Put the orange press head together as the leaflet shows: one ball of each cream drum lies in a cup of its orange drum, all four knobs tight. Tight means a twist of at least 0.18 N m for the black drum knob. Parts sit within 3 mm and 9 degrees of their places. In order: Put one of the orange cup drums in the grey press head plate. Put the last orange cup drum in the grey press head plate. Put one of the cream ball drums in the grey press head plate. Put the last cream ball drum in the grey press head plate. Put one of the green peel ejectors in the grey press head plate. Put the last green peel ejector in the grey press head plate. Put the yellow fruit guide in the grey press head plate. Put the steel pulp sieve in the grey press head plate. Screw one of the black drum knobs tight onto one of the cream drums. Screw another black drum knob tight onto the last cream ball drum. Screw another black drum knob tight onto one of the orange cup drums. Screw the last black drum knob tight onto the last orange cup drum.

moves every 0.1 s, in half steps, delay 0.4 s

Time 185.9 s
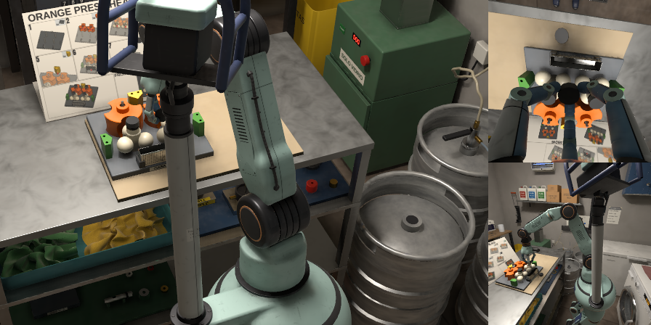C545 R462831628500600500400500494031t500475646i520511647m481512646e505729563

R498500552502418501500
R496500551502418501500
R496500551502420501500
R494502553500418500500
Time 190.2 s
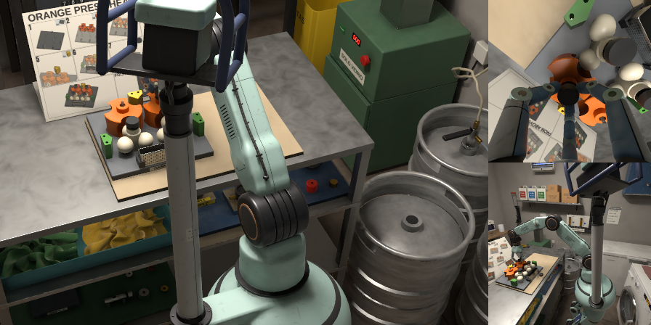C545 R459840660500600500416500446030t500476646i519510646m479512646e497749587

R504500499498604499500
R503502497500604500500
R503502497500602500500
R503502497498602499500
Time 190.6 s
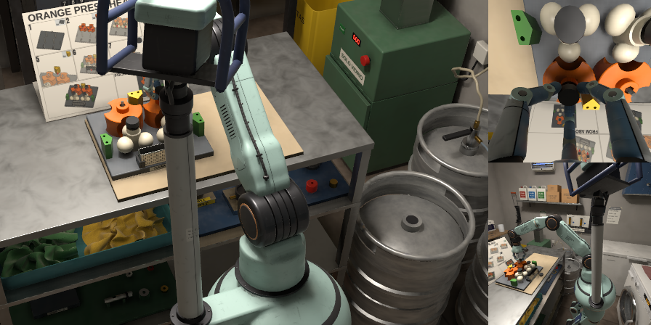C545 R459840661500600500402500522030t500477646i519511646m479512646e497749587

R503502497498604499500
R503502497501602498500t500508497i488492495m512489494
R503502497501602498500
R503502497500604500500
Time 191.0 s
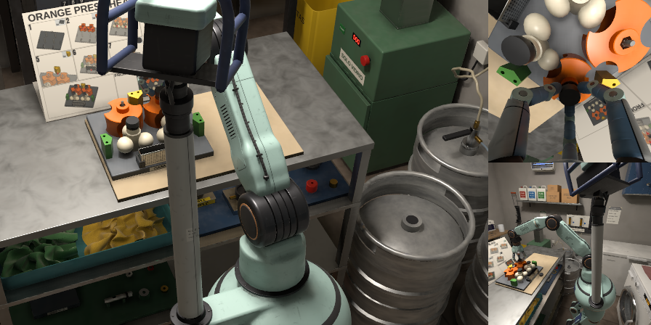C545 R459840661500600500446500584030t500478646i520511646m479512646e497749587

R503502497500604500500
R501502496498604499500i486494494m510491495
R501502496498604499500
R501502496500602500500
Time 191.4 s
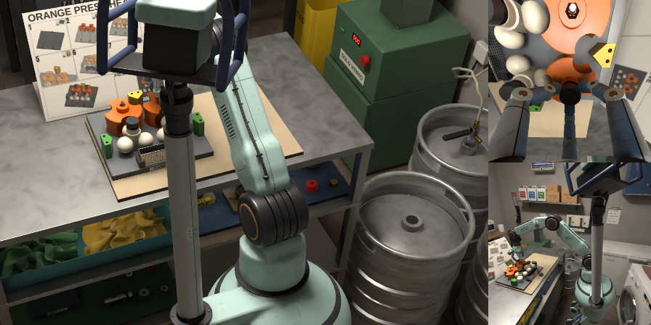C545 R459840661500600500521500598030t500477646i521511647m480512646e496749587

R501502496500602500500
R501502496498602499500
R501502496498604499500
R501502496500604500500
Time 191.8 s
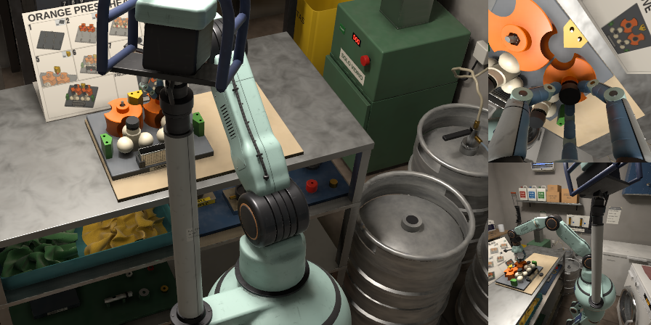C545 R459840661500600500584500554030t500477646i521511647m481511646e497749588

R501502496500604500500i485496494m509492495
R501502498498602499500
R501502498498580499500
R501502498501536498500
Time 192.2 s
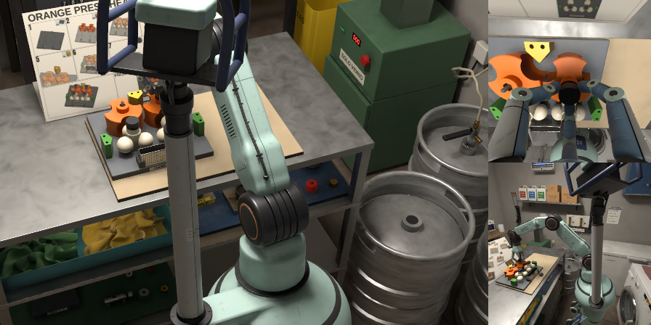C545 R459840661500600500598500479030t500476646i521510646m481511646e497749588

hold
Ri487496495m511494495
hold
R500500500t500505498i494498498m506497498
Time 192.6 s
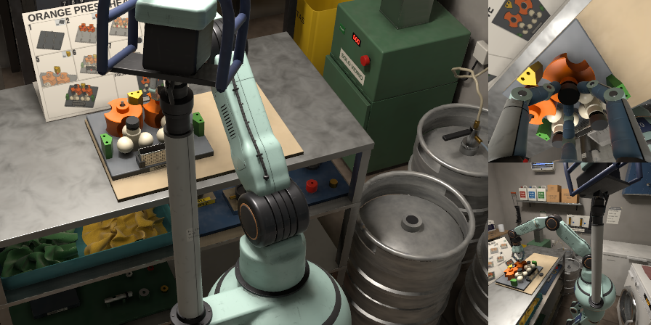C545 R459840661500600500565500424030t500476646i519510646m479510646e497749588

R501500498t500499500i500499500m500499500
Rt500498500i502501500m498501500
R498498499500496500500t500496500i503502500m496502500
R497498501500472500500t500497500i503503500
R500498500500430500500
R500500500498400499500i502502500m498501500
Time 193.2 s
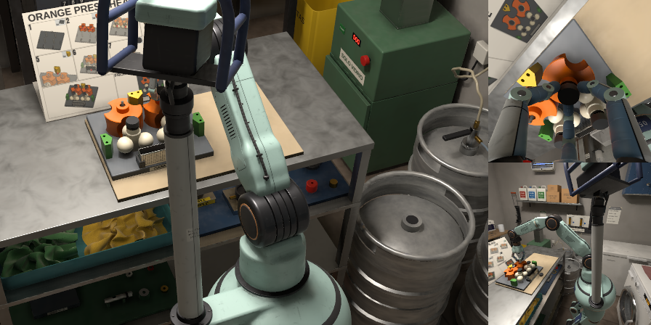C545 R459840661501600500564500424032t500474647i521510646m479510646e496749587

R500500500498392499500i502501500m499502500
R500500500499392502500i502501500m499502500
R500498500499390502500m500502500
R500500500500392500500i501501500
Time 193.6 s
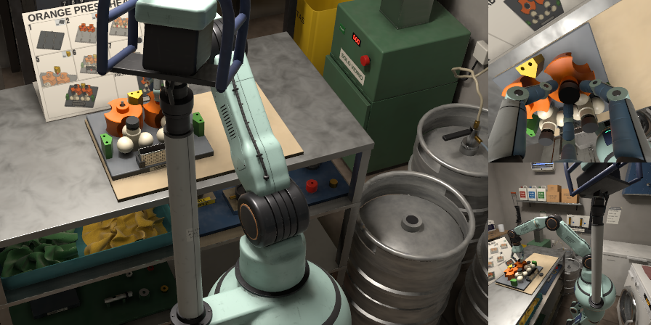C545 R459840661501600500587500451040t500471647i524513646m475512646e496749587

R500500500500392500500m500501500
R500500500500388500500
R500500500500392500500
R500500500498392499500
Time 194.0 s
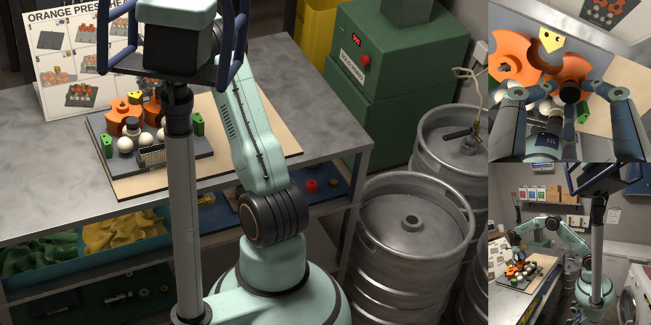C545 R459839661500600500595500531043t500471647i526514646m474514646e496749587

R499500502498390499500
R499502502499390502500
R500502500499394502500
R501500498500392500500
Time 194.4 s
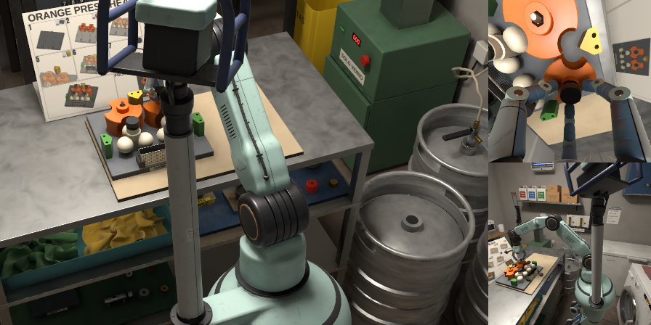C545 R459839661501600500541500591043t500471647i526515646m474514646e496749587

R500500500500392500500
R500500500500390500500
R500500500500392500500
R500500500500392500500
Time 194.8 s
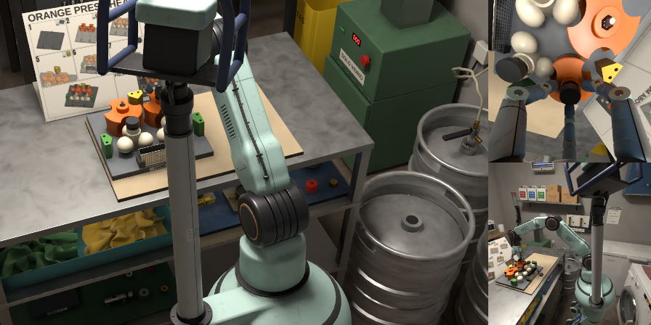C545 R459840661500600500460500592043t500471647i526515646m474514646e496749588

R500500500500392500500
R499500502500390500500
R499500502500390500500
R500500500500392500500
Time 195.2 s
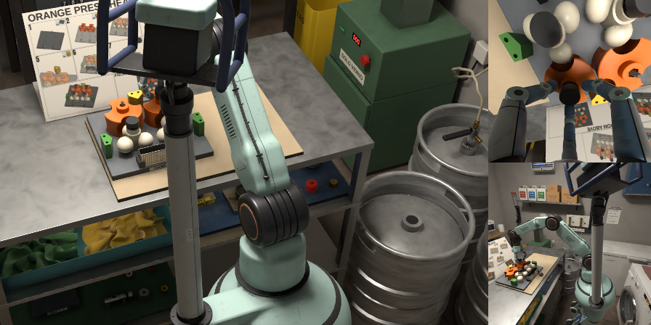C545 R459840661500600500405500532043t500471647i526515646m474514646e497749587

R501500498500390500500
R501500498500392500500
R500500500500392500500
R500500500500392500500
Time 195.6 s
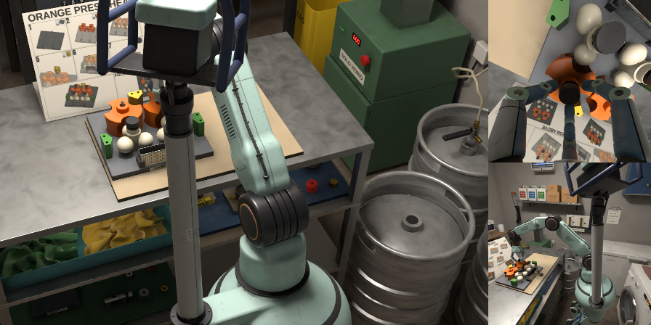C545 R459840661500600500413500451043t500471647i526515646m474514646e496749588

R500500500500392500500
R500500500500416500500
R500500500500460500500
hold
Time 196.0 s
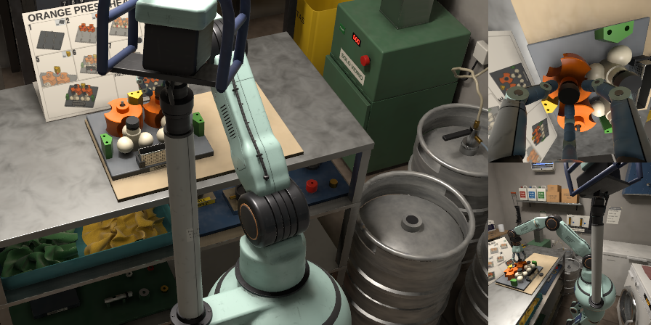C545 R459839661500600500477500403043t500471647i526515646m474514646e496749588

hold
Rt500505500i496498500m504498500
hold
Rt500505500i496498500
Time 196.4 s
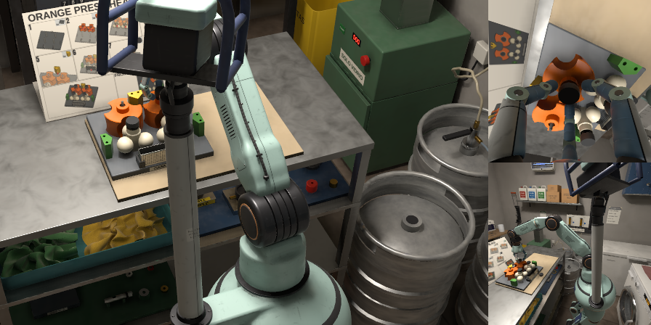C545 R459839661500600500526499403043t500471647i526515646m474514646e496749588

Rt500500499i496498500m504498500
Rt500500499i496498500m504498500
Ri496497500
Rt500503500i498499499m502499499
Rt500507498i494496497m506496497
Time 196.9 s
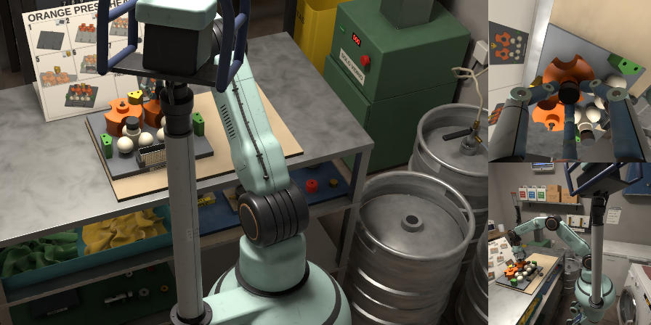C545 R459839661500600500525500403035t500474647i522513646m478513646e496749588

Rt500510497i489494495m511494495
Rt500507497i492495496m508495496
R500500500500506500500t500506498
R500500500500546500500
R500500500500588500500
R500500500500606500500
R500500500501610498500t500508497i490496496m509494496
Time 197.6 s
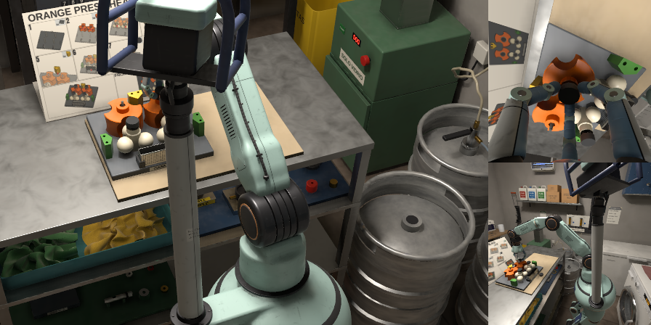C545 R459840661500600500524499403031t500475646i520512646m480511646e496749588

R502498501501612498500i489495495m510493495
R502498501500608500500t500509497i488495495m511493495
R502500501500610500500
R503500499500610500500m511492495
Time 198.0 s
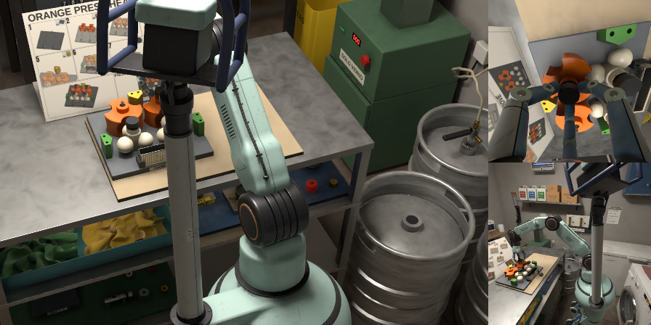C545 R459840661500600500461500408031t500475646i520511646m480512646e496749588

R501500498500608500500
R501500498500608500500
R501500498500612500500
R501500498500610500500
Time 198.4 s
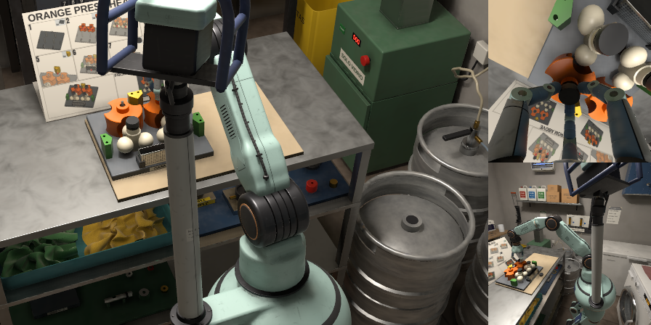C545 R459840661500600500406500467031t500476646i520512646m480512646e496749588

R501500498500610500500
R501498498500610500500
R501498498500608500500
R501500498500610500500
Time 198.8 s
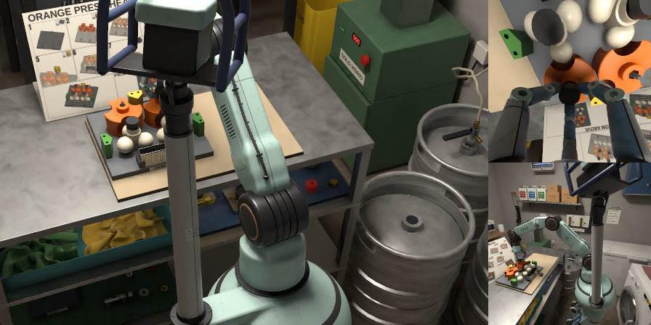C545 R459840661500600500412500548030t500477646i519512646m480512646e496749588

R501500498500608500500
R501498498500608500500
R501498498500608500500
R501498498500612500500
